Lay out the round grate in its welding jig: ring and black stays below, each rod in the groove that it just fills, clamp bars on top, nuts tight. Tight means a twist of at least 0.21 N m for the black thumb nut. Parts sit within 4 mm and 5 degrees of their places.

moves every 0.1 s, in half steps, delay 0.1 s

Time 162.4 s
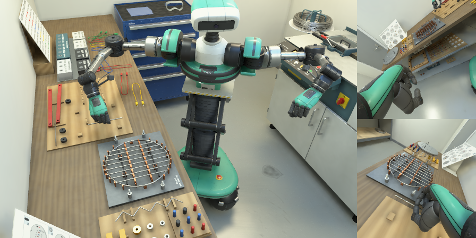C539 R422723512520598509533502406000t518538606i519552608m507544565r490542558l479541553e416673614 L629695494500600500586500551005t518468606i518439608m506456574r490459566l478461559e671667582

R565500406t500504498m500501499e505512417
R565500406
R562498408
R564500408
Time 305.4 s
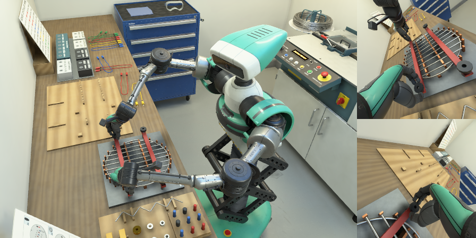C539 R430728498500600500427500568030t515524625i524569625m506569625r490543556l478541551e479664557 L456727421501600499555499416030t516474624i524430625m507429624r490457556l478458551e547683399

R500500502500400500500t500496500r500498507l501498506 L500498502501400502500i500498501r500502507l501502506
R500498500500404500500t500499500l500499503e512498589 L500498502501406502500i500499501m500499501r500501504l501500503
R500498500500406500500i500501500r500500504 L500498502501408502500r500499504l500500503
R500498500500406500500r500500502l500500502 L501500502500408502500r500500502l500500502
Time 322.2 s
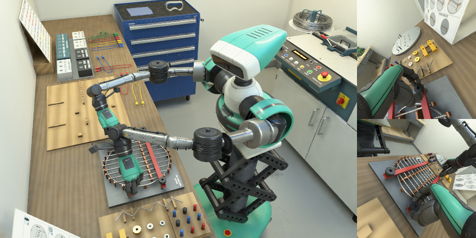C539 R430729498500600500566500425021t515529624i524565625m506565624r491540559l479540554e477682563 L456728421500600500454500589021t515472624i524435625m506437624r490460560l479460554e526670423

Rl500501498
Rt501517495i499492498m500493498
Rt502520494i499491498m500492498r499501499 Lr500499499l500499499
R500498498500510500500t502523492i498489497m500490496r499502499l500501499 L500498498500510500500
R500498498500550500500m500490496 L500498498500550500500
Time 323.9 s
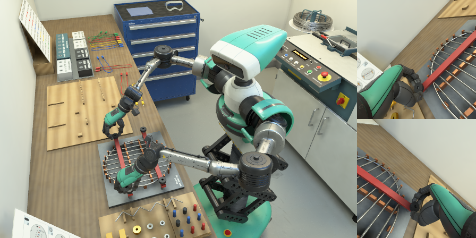C539 R431729498500600499404500472020t513529624i524565625m506565625r490543556l478542551e482675588 L457728421501600500600499504021t516470624i524434625m505435625r490458556l478458551e559669393

R498498500500588498500t506525491 L500498502500588500500
R500498500502592499500e485488414 L500498502500590500500e478558505
R500498500502596499500e489486407 L500498500502594500500
R500498500502602499500 L502500500502602500500
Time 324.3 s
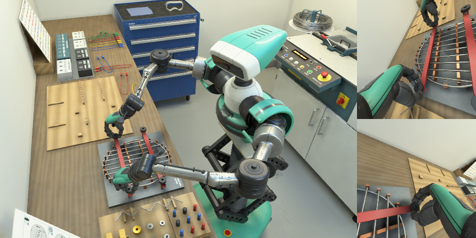C539 R430729498500600499411500545020t513529624i524564625m506565625r490543556l478542551e478672569 L457728421501600499576499435021t515470624i524434625m505435625r490457556l478458551e555679394

R500498500500608498500e500500395 L502498500500606500500
R502500500500604498500t507525491e508484395 L500498500500604500500
R502498500500598498500e513484398 L500500500500598500500
R502498500500574498500 L501498502500572500500
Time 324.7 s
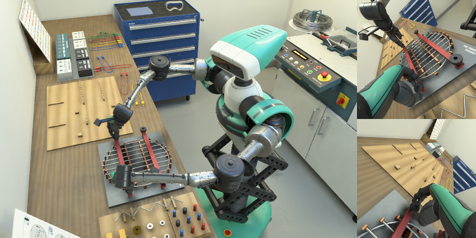C539 R430729498499600499457500590020t512529624i524564625m506565625r490543556l478542551e478671554 L456728421500600500519500402020t516470624i524434625m505435625r490457556l478458551e542682403

R502498500500538498500 L503498503498536500500
Rt510524491i497488496m500489496 L504498501
Lt497478492
Rt512524491
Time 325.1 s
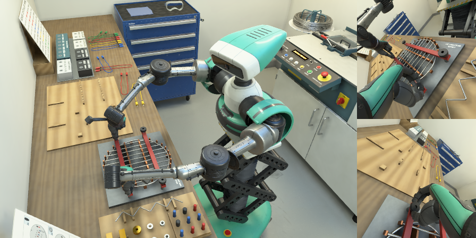C539 R430729497499600500480500598020t511530624i524564625m506565625r490543556l478542551e480672544 L456728421500600501495501400020t518471624i524435625m505436624r490457556l478458551e532681414

L502498500500500500500
hold
hold
Rt512524491
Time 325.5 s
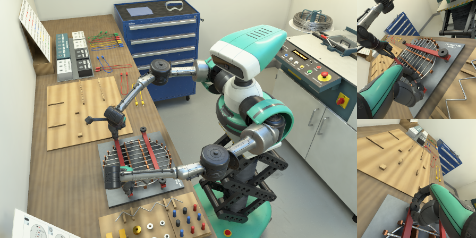C539 R430729497499600500480500598020t512530624i524565625m506565625r490543556l478542551e480672544 L456728421499600502495502400020t518471624i524435625m505436624r490457556l478458551e532681414

R502498500500500500500t507515496i498492498m500493498 Lt497487496i498507498m501505498
R502498500500498500500t501503500i500499500m500499500 L504498501496498499500t499498500i500501500m500501500
R501498502500498500500t499499500i500501500m500501500 L504498501496496499500t500501500i500499500m500499500
R501498502500496500500t500499500i500501500m500501500 L502498500496496499500t500501500i500498500m500498500
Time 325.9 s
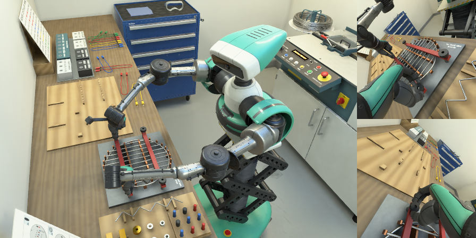C539 R430729498500600500479500598022t512528624i525566625m506566625r490543556l478542551e480672544 L456728421500600501496501400022t518473624i524435625m505436625r490457556l478458551e532681413

R502498500500482500500t500499500i500502500m500502500e499486514 L500500498498482500500t500501500i500497500m500498500
R500498500500448500500t500498500i500502500m500503500e497466540 L500500498498446500500i500497500m500498500
R500498500500418500500t501492500i500507500m500508500r500499502l500499502 L502498499500416500500t499507500i500493500m500493500r500502502l500501502
R502498500500402500500t502491500i499506500r500497504l500499503e496470587 L504498501501400502500t498506500m501493500r500501504l501503503
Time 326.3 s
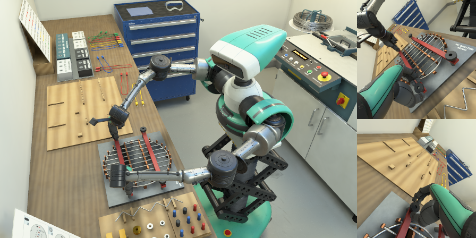C539 R430729498500600500447500585030t512525624i525569626m506570625r490543556l478542551e479667553 L456728421501600499531499405029t517475624i524431625m505432625r490458556l478459551e542682403

R503498503500396500500t503493500m500504500r500498506l501498506 L502498500500394502500r500503505l501502505
R501498502500400500500t502498500r500499504l500499504 L501498502501398502500r500501506l500501503e576476454
R500498502500406500500t501501500r500500502 L501500502501406502500l500500502
R498498500500410502500r500500502l500500502 L500500502501410502500t499500500r500500504l500500502
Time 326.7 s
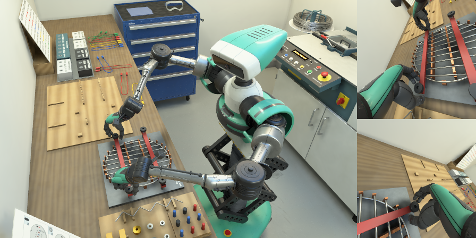C539 R431729498500600500406500535040t515518624i524574626m506574625r490540562l478540556e480664567 L457728421501600499583499444039t516480624i524426625m506427625r490460562l478461556e555680394

R500498500498412501500 L500498502500412502500
R500500500498412500500r500500502 L500498502500412500500r500500502
R500500502500408500500r500500502l500500502e517514561 L500498500500406500500r500500502l501500502e486492507
R498498501500404500500r500500502 L498500500500402500500
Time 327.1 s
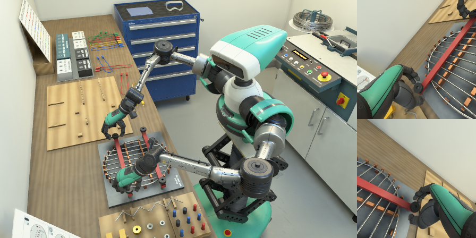C539 R431729498500600500405501469039t515520624i524574626m506574625r490540564l478540558e482666584 L457728421501600500600499506039t515480624i524426625m506427625r490460565l478461557e560674392

R496498501498408500500r500500502 L498500500498406501500
R496498501498414500500 L498498500498412500500l500500501
R498500501498416500500l501499501 L498500500498414500500e442488538
R498498500498416500500 L500500500498414500500
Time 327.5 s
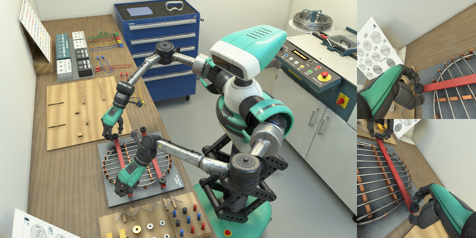C539 R431729498500600501445501417039t515520624i524574626m506574625r490540566l478540559e484671591 L456728421500600501574500567039t515480624i524426625m506427625r490460566l479461559e552673396

R496498499500414500500e484552472 L500498500499412498500e436492553
R498500500500406500500 L500500500500406498500e432490562
R500504500500398498500t500501500i500498500m500498500 L499500498500398498500t500498500i500501500m500501500
R500500498500392498500t500502500m500499500 L500500498499392498500t500497500m501500500e430508580
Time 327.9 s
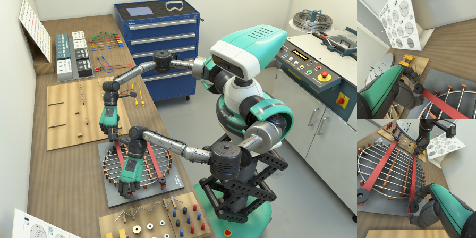C539 R430729498500600501508501400039t515520624i524574626m506574625r490540566l479539560e481680586 L456728421499600501516500599039t515480624i524426625m506427625r490460566l479461559e539671407

R500502498500392498500t501510499i500495499m500495499r500500498l500501498 L504502501499392496500t501490498i499504499m500504499r500500498l500500499e434498589
R502498499500426500500t500503500i500498500m500497500r499500500l500500499 L501500502500426498500t500498500i500503500m500503500r500500499l501500500e458488566
R502498499500470500500t500507499i500496499m500496499r500500499l500500499 L501496502500470500500t500493499i500503500
R504498501502494500500t499498500i500501500m500500501r500500501l500500501 L504496501t501487497i500506499m500505499r500499498l500499498
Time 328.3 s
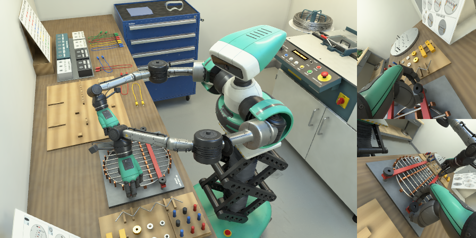C539 R430729497500600499565499424030t515525624i524570625m506570625r490540565l479539559e477682564 L456728421499600500455500589030t515475624i524430625m506430624r490460565l479461559e527671422

R504498501t500499500i500499500m500499500 Lt501483496i499508499m500507498r500500497l501500497
Ri500497501m500496501 Lt501482494i499508498m500508497r500500497
Rt500499500m500495500 Lt501479493i499508498m500507497r500500497l501500498
Ri500495500m500495500 Li499507498m500507498r500500497l500500498
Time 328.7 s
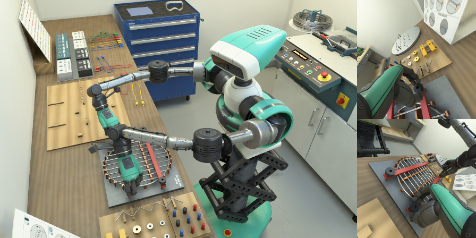C539 R430729498500600500566500425028t515524624i524567626m506566626r490540566l479539560e477682563 L456728422500600500455500589022t517471623i523434624m506434623r490460562l479461556e526671423

Lt501478493i499509498m500509498l500500498
Rt501506499i500497499m500497499r500500499l500500499 Lr500500497l500500498
Rt501515497i499494498m499494497r500500497l500500497 Lt500477492i499509498l500499498
R500498500t502523494i498490497m499490496l501500497 Lr500499497l500499498
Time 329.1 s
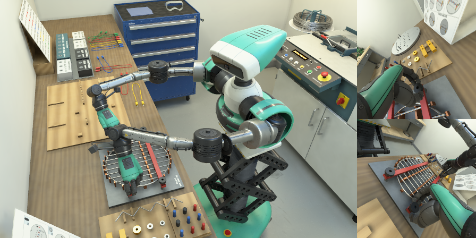C539 R430729498500600500566500425025t515525624i524565625m507565625r490540566l478539559e477682563 L456728421500600500454500589021t517471624i523435624m506435624r490460559l479460554e526671423

Rt502524493i498489496m499489495r500500497
Ri498487496m500488495r500500497l501501498
Rt502523493l501501498 Lr499499499l500499499
Rm500488495r500500497l500500498
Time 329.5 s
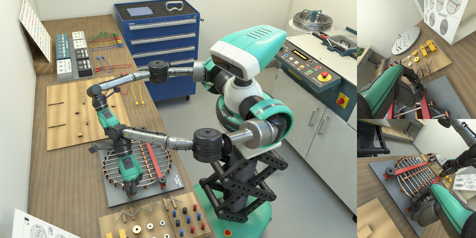C539 R430729498500600500566500425021t515527624i523564625m506564625r490540562l479540556e477682563 L456728421500600500454500589021t517471624i523435625m506435624r490459557l479460552e526671423

Rt502523492r500500497l500500498
Lr500499499l500499499
R500498498500514500500r500501497l500501498 L503498497500514498500
R500498498500530500500 L503498497500530498500
R500498500500538500500 L502500499500538500500
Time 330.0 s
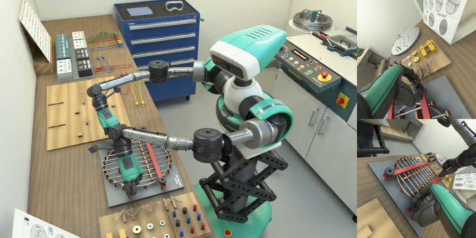C539 R430729498501600500560500420021t515527624i523564625m506564625r490541558l479541553e477682567 L456728422500600500461500592021t518471624i523435625m506435624r490458556l478458551e527670421

R500498500500540500500r500501499l500501498 L501500496500540500500
R499498498498542500500 L501500496500542500500
R498498500498542501500e507492549 L501500496500542500500t496476491i499510497r500499500
R496498499498542501500t508523493i498490497m499486495r499501499 L499500496500542500500
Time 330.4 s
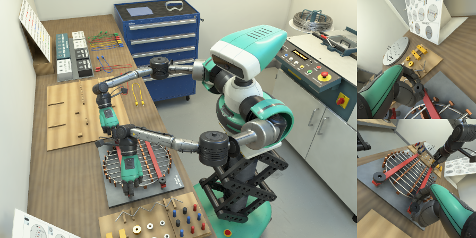C539 R431729498501600500535500406020t510528623i523562625m507565625r490542557l478542551e479682577 L456728422500600500488500599021t520471624i523434625m506436624r490458556l478458551e532668415

R496498499500540500500 L497500497500540500500t494476492i499511497m500506498e527486473
R496498499500528500500t510523493r499501499 L497500497500528500500
R494498499498514500500
hold
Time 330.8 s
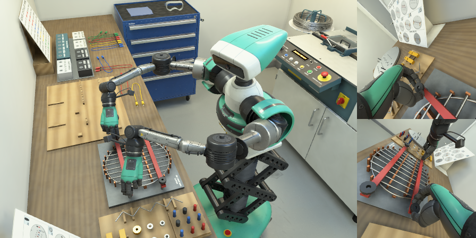C539 R431729498500600500515500401020t510528623i523561625m507565626r490542556l478542551e480681582 L457728421500600500510500600020t520470624i523433625m506437624r490457556l478458551e535667411

Rt511522493i499492497m498486494r500501500 Lt493477491
L497500497500504500500
R494498499500516502500 L497500497500518500500
R494498501500532500500 L497500497500536500500
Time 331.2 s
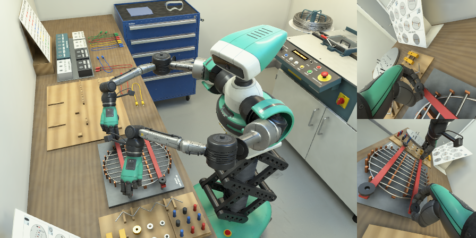C539 R431729498501600500513500401020t512528624i524560625m506565626r490543556l478542551e480681583 L457728422500600500511500599020t519470624i523433625m505437624r490457556l478458551e536666411

R496498501500542500500 L497500497502544500500
R496498499500544500500t511521493i497492497 L497500497502546500500
R496498499500530500500 L496500499500532502500t493477491i499512496m501504498
L494500499500516502500
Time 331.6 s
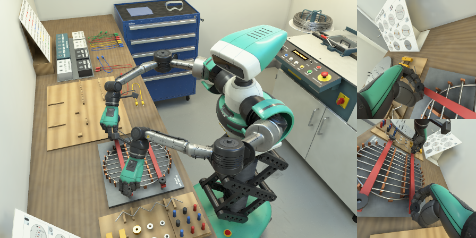C539 R431729498501600500485500401019t512528623i525561625m505565626r490543556l478542551e482680588 L457728421501600500540500592020t519470624i524433625m505438624r490457556l478458551e542666405

hold
Rt512522493i497491497 Lt492478491
L498502500500500500500
hold
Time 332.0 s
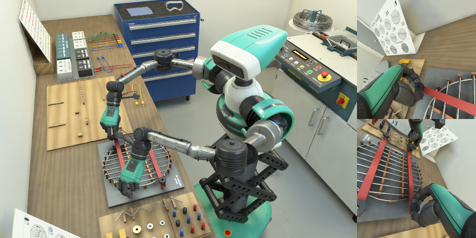C539 R431729498501600500483500401020t512528623i525561625m505565626r490543556l478542551e482680589 L457728421500600500543500590020t518470624i524433625m505437624r490457556l478458551e542666405

hold
R496498501500504502500
L498500500500500500500t491479492
hold
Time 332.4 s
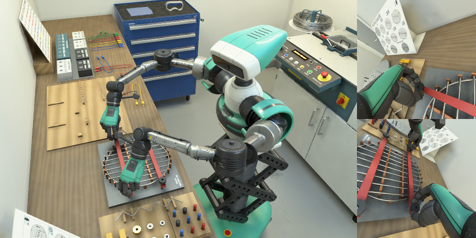C539 R431729498500600500483500401020t513528624i524561625m505565626r490543556l478542551e482680589 L457728421500600500541500591020t518470623i524433625m505437624r490457556l478458551e542666405

Rt512522493
hold
hold
L500500500500500500500
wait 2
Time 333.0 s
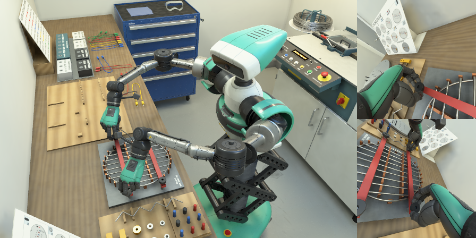C539 R431729498500600500483500401020t514528624i524561625m505565626r490543556l478542551e482680589 L457728422500600499540500592020t516470623i524432625m505436624r490457556l478458551e542666405

hold
Rt508515496i498494498m500491496 Lt495486496i499509498m501504499
Rt502504499i499498499m500498499 Lt499497499i500502500m500501500
Rt500499500i500501500m500501500 Lt500501500i500499500m500499500
Rt500499500i500502500m500501500 Lt500501500i500499500m500498500
Rt501498500i500502500m500502500 Lt499502500i500498500m500497500
Rt501498500i500502500m500503500 Lt499502500i500498500m500497500
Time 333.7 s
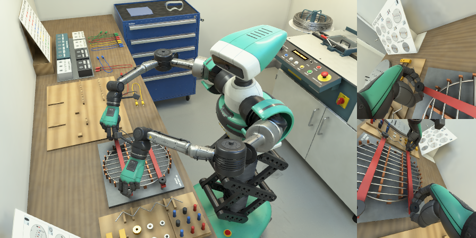C539 R431729498500600500482500402024t513526624i525564625m505566626r490543556l478542551e482679589 L457728421500600499540500592024t517472624i525430625m505435624r490457556l478458551e542666405

Rt501494500i500508500m500507500r500499502l500499501 Lt499507500i499494500m500493500r500501502l500501501
Ri499510500r500500504l501498505 Lt499507500i499496500m501493501r500503503l501503503
R500500500t501496500i499508500m501504500r500499504l500499504 Li499499500m501495501r500502506l501502506
Ri499503500r500497504l501498504 Lr500501504l500501504
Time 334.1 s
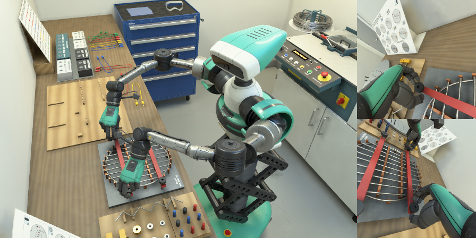C539 R430729498500600500482500402037t514520624i525573625m505573626r490543559l478540553e482679589 L457728422500600499541500591036t515478624i524426625m505428625r490459558l478460553e542666405

R500496500r500497504l500499504 L498494500500502500500i500501500r500500503l500500503
R502482500r500499504l501499504 L497482497502506500500r500500502l500500502
R510468502500502500500i500499500r500500504l500501503 L504468501502506500500r500500502
R537460511500512500500t500501500r500500502l501500502 L532458512500506500500r500500502l500500502
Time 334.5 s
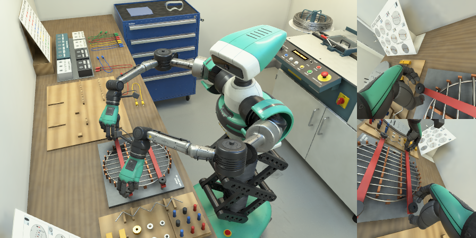C539 R430726498500600500481500402039t515520624i524574625m506573626r490540564l478539558e482679589 L456726421500600500543500590038t515480624i524427625m506427625r490460563l478460557e542666405

R565462521500522500500r500500502 L563460521500506500500r500500502
R587476531500528500500 L586476528500508500500r500500502e551484467
R594490530500530500500 L593490532500508500500r500500502l501500501
R586500528500528498500 L587498531500506500500
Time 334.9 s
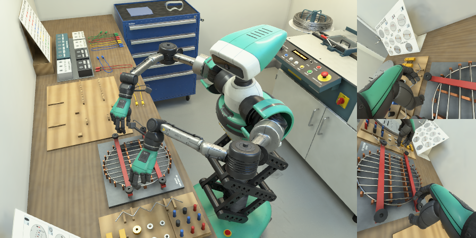C539 R445720503499600500465500406038t515520624i524573625m506573626r490540566l479539560e488675599 L470719426500600500548500588038t515480624i524427625m506427625r490460565l478460558e550663400

R573504523500524498500 L574504525500506498500
R552500516500518498500 L553502518l500501501e527496488
R534500512500512498500e516494520 L536500512500502498500
R523500507500506498500 L523500507
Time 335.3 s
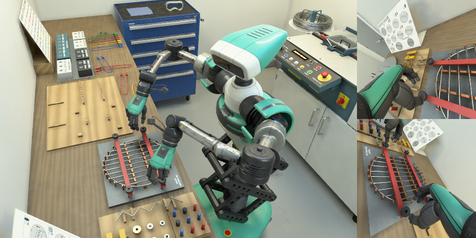C539 R459721507500600500450500414037t515521624i524573625m506573626r490540566l479539560e495675610 L485719431499600500551501586038t515480624i524427625m506427625r490460566l479461560e560662394

R516498504 L515500506
R510500502500502498500 L510500502
R505500503 L506500501
hold
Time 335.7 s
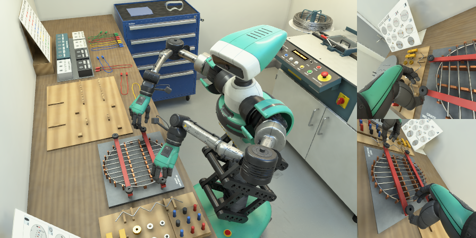C539 R462720508500600500448500414037t515521624i524573625m506573626r490540566l479539560e496674611 L487719432500600500551500586038t515480624i524427625m506427625r490460566l478461560e561662394

hold
hold
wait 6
R502512500 L500510502
R502522500 L499522504
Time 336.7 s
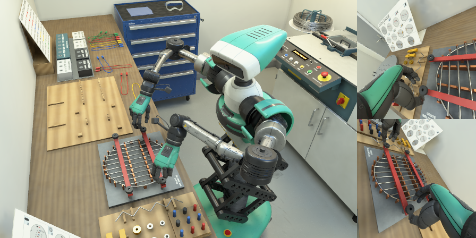C539 R462720508500600500448500414037t515521624i524573625m506573626r490540566l479539560e496674611 L487719432500600500551500586038t515480624i524427625m506427625r490460566l478461560e561662394

R502526500 L498528501
R500524500 L498526501
R500520500 L500520500
R500512500 L502512500
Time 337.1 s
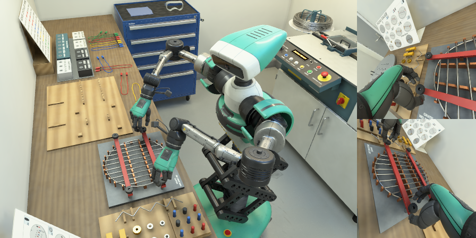C539 R462726508501600500448500414037t515521624i524573625m506573626r490540566l479539560e496676611 L487725433500600500551500586038t515480624i524427625m506427625r490460566l478461560e559665394

R500506500 L502508500
R502504500 L500506500
hold
hold
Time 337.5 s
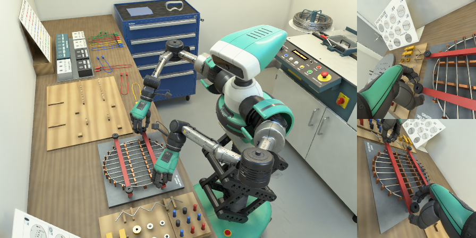C539 R462727508500600500448500414037t515521624i524573625m506573626r490540566l479539560e496677611 L487727433500600500551500586038t515480624i524427625m506427625r490460566l478461560e559665394

R500500500t500502500i500498500m500496499 Lt500498500i500503500m500502500
Rt500507500i500492500m500491499 Lt500493500i500508500m500508500
Rt500511501i500489500m500489500 Lt500489500i500511500m501511500
Ri500495500m500496500 Lt500490500i500505500m501507500
Rt500499500i500495500m500501500 Lt500498500i500505500m500502500
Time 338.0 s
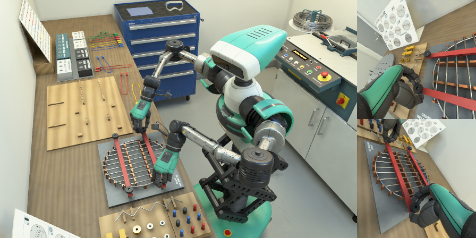C539 R462728508500600500448500414023t515527625i524565625m506566626r490540566l479539560e496677611 L487727432500600500551500586023t515473624i524435626m506434626r490460566l478461560e559665394

Rt500504498i499499499m500497498 Lt500498499i499502499m500503498l500500499
Rt501510497i499495499m500493498r500500497l500500498 Lt500492497i499505498m499506497r500500497l501500497
Rl501500497 Lt501486496i499506498m500508497
Rr500500497 Lt501491498i500503499m500505498r500500497l501499497
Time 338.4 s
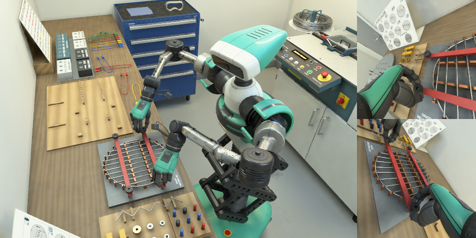C539 R462728508501600500448500414022t515527624i524564625m506565625r490540565l479539559e496677611 L487727432500600500551500586022t515473624i523437625m506435625r490460565l479461558e559665394

Rt501511497i499496499m500494498r500500497l501501497 Lt500491498i500504499m500505498r500500497l501499497
Rr500500497 Li499504499r500500497
Rl500500498 Lr500500497l500500498
Rr500500497l500500498 Lr500500497l500500498
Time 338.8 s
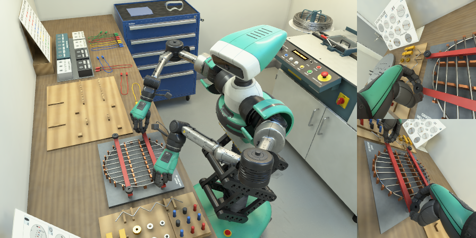C539 R462728508500600500448500414021t515528624i524564625m507565625r490540561l479540556e496677611 L487727432500600500551500586021t516472624i524437625m506435625r490460561l479460555e559665394

hold
Rt500510498m499493498r500501497l500501498 Lr500499497l500499498
L502498500
hold
Rr500501499l500501498 Lr499499499l500499499
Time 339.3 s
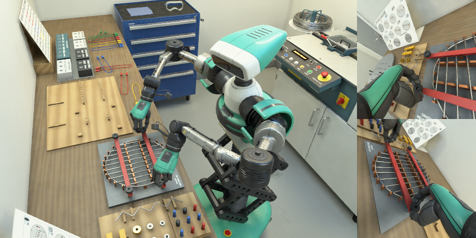C539 R462728508500600500448500414021t515528624i523564625m506565625r490541557l478541552e496677611 L487727432500600500551500586022t515472624i524437625m506435625r490459557l478459552e559665394

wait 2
R500500500500538500500r499501499 L502498500500542500500r500499499l500499499e539502482
R502500500500576500500 L501498502500586500500
R502500500500592500500t500511497i500495499r500501499l500501500 L504498501500602500500t500490498m500506498r500499499
R502500500500594500500t500512496m500492497r500501499e461484446 L502498500500602500500t500489497i500505499m500507498e588522473
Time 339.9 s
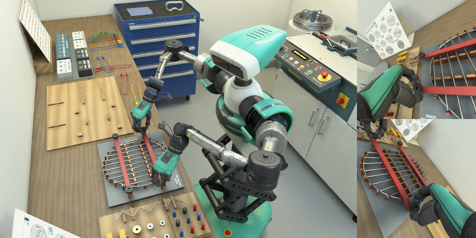C539 R462728508501600500428500431021t515528624i523564625m506565626r490542556l478541551e495676610 L487727433500600500574500567022t516472624i523437625m506435625r490458556l478458551e567666391

R501500502500592500500t501514496i499493498m500491497 L502498500500602500500t500487497i499506499m500508498
R501500502500590500500t501514496m500490496 L502496500501600502500i499506498
R502500500502586500500 L502498500501596502500m499508497
R502500500502582499500e464492416 L500498500501592502500t499487496
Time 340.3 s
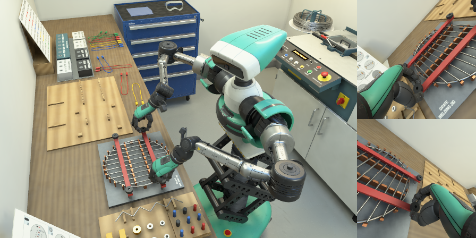C539 R462728508500600499400500492021t515529624i524564625m506565626r490543556l478542551e486674597 L487727433501600499600499499021t516472624i524437625m507435625r490457556l478458551e583671386

R504500501500580498500e472486424 L500496500502590500500
R504500501500580498500e481468424 L498496500502588500500
R504500501500582498500e489450422 L498496500502592500500
R504500501500588498500e497442423 L498496500502596500500
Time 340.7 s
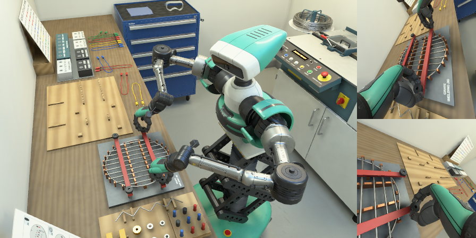C539 R462728508500600499417500556021t516529624i524564625m506565625r490543556l478542551e480667577 L488727433501600499573499431021t516472624i523437625m506436625r490457556l478458551e580674386

R504500501500592498500t500508498i499496499m500494498e505440425 L498496500502602500500t499491498i500503499m500504499e459498507
R506500499500592498500t500501500i500499500m500499500e511442427 L498496500502604500500t499499500i500501500m500501500
R506500499500560498500t500499500i500501500m500501500e519438445 L498496501502572500500t500501500i500499500m500499500
R504500501499484498500t499499500i500501500m500502500e524440487 L497496503500490500500t499502500
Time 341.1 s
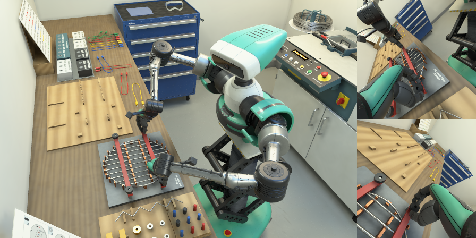C539 R462728508499600500462499593022t517528624i524565626m507565625r490543556l478542551e481658565 L488727432500600499517499401022t517473624i524436625m506435625r490457556l478458551e569674389

R502498500499420498500t499498500i500502500m500502500 L500496502500422500500t498502500i500498500m500497500
R503496503500394498500t499497500i500502500m500502500 L504496501500394500500t498502500i500498500m500497500
R501498502500394500500t499492500i499508500m500507500r500498502l500499502 L502498500500394500500t499506500i500492500m500492500r500501502l500501502
R498500500500402500500t499494500i499508499r500499504 L500500502502402500500t499504500i499491500r500501504l500501503
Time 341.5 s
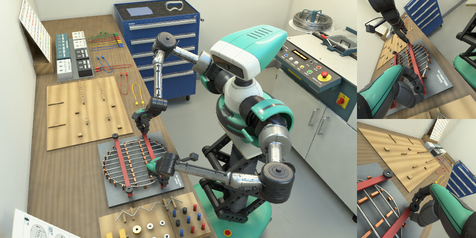C539 R462728509500600500430500571027t516526624i524568626m507568626r490543556l478542551e485649570 L488727432500600499551499414027t516476624i524434625m506433625r490457556l478458551e576674387

R498500500500408500500r500497505l501498505 L498500501501408502500t499503500i500494500r500503505l500501503e538490496
R500498500500410502500i500502500m500501500r500499506l501497504 L500498502500412502500r500501506l501502505
R500498500500412502500i500499500l501498505e527520586 L501498502500412500500m501499500l501501503
R500498502500410500500r500500504l501499504 L500500502500408500500r500500504
